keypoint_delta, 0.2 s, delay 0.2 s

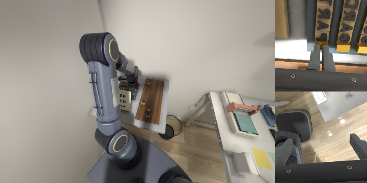R 530 249 -60, 0 100 0, 81 0 -59, 110. L -36 627 475, 0 100 0, 25 0 97, 4. Base. Head 36 52. Camera 1483, 0 79 62, 100 0 0

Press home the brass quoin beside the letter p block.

R500500500 L500509501500499504498499495 B500500500 E499500
